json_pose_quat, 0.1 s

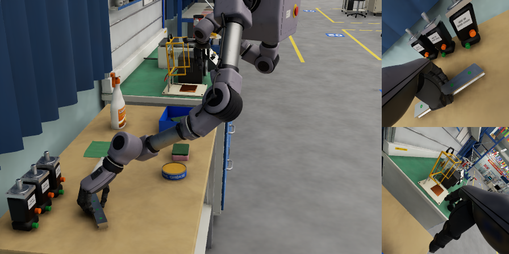R 419 -332 247, -1 -9 -100, 53 -85 7, 96, tips 15 -12 123, 26 105 124, 5 106 125, -16 106 122, -40 102 103. L 312 613 19, 0 0 -100, -65 -76 0, 24, tips 15 -26 124, 22 -65 125, 5 -66 125, -12 -66 122, -31 -60 110. Base. Camera -453 1479 750, 41 -83 -38, -89 -45 1
{"right": {"position": [0.419, -0.332, 0.247], "rotation": [0.041, 0.961, 0.273, -0.018], "gripper": 0.096, "thumb": [0.015, -0.012, 0.123], "index": [0.026, 0.105, 0.124], "middle": [0.005, 0.106, 0.125], "ring": [-0.016, 0.106, 0.122], "little": [-0.040, 0.102, 0.103]}, "left": {"position": [0.312, 0.613, 0.019], "rotation": [0.000, 0.937, -0.349, -0.002], "gripper": 0.024, "thumb": [0.015, -0.026, 0.124], "index": [0.022, -0.065, 0.125], "middle": [0.005, -0.066, 0.125], "ring": [-0.012, -0.066, 0.122], "little": [-0.031, -0.060, 0.110]}, "base": [0.000, 0.000, 0.000]}

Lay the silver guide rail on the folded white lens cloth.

{"right": {"position": [0.419, -0.331, 0.247]}, "left": {"position": [0.315, 0.612, 0.050], "rotation": [0.000, 0.937, -0.349, -0.001], "gripper": 0.009, "thumb": [0.018, -0.058, 0.112], "index": [0.020, -0.047, 0.119], "middle": [0.005, -0.056, 0.122], "ring": [-0.012, -0.061, 0.120], "little": [-0.031, -0.059, 0.109]}}
